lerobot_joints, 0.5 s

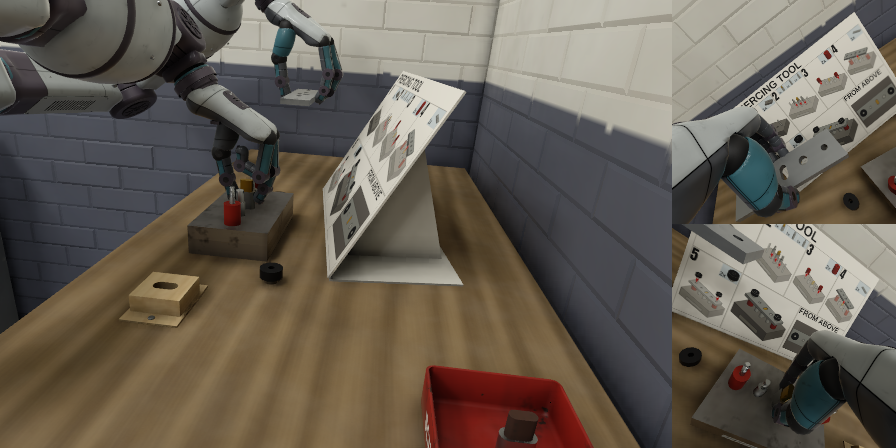R joints 142 -22 -92 89 68 -86 97, 498 481 74, -1 0 -100, 96 28 -1, 11, tips 21 35 153, 24 78 155, 9 55 78. L joints -26 71 98 113 80 -92 21, 465 705 216, 0 0 -100, -93 -36 0, 46, tips 22 -24 153, 30 -90 155, 6 -90 154. Torso joints 274. Base. Camera 950 -107 308, -41 84 -36, 89 46 7
{"right_j1.pos": 142.1, "right_j2.pos": -22.3, "right_j3.pos": -91.8, "right_j4.pos": 89.0, "right_j5.pos": 68.4, "right_j6.pos": -86.1, "right_j7.pos": 97.3, "right_grip.pos": 9, "right_thumb_x.pos": 21.4, "right_thumb_y.pos": 35.4, "right_thumb_z.pos": 152.9, "right_index_x.pos": 23.7, "right_index_y.pos": 78.1, "right_index_z.pos": 154.7, "right_middle_x.pos": 8.7, "right_middle_y.pos": 55.4, "right_middle_z.pos": 78.3, "left_j1.pos": -25.7, "left_j2.pos": 71.1, "left_j3.pos": 98.4, "left_j4.pos": 112.7, "left_j5.pos": 80.0, "left_j6.pos": -91.6, "left_j7.pos": 20.8, "left_grip.pos": 38, "left_thumb_x.pos": 22.1, "left_thumb_y.pos": -24.1, "left_thumb_z.pos": 153.3, "left_index_x.pos": 29.7, "left_index_y.pos": -90.1, "left_index_z.pos": 154.8, "left_middle_x.pos": 6.2, "left_middle_y.pos": -90.4, "left_middle_z.pos": 154.4, "t1.pos": 273.9, "forward.pos": 0.0, "left.pos": 0.0, "turn_left.pos": 0.0}

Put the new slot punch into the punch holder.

{"right_j1.pos": 141.5, "right_j2.pos": -22.4, "right_j3.pos": -92.4, "right_j4.pos": 89.1, "right_j5.pos": 67.8, "right_j6.pos": -85.8, "right_j7.pos": 97.7, "right_grip.pos": 0, "right_thumb_x.pos": 24.4, "right_thumb_y.pos": 48.4, "right_thumb_z.pos": 149.9, "right_index_x.pos": 25.5, "right_index_y.pos": 65.8, "right_index_z.pos": 151.3, "right_middle_x.pos": 8.7, "right_middle_y.pos": 55.5, "right_middle_z.pos": 78.4, "left_j1.pos": -25.6, "left_j2.pos": 71.3, "left_j3.pos": 98.7, "left_j4.pos": 112.6, "left_j5.pos": 80.1, "left_j6.pos": -91.9, "left_j7.pos": 20.8, "left_grip.pos": 26, "left_thumb_x.pos": 24.3, "left_thumb_y.pos": -57.1, "left_thumb_z.pos": 144.1, "left_index_x.pos": 29.2, "left_index_y.pos": -68.0, "left_index_z.pos": 149.5, "left_middle_x.pos": 6.6, "left_middle_y.pos": -78.8, "left_middle_z.pos": 151.1, "t1.pos": 274.0, "forward.pos": -0.1, "left.pos": -0.2, "turn_left.pos": 0.0}
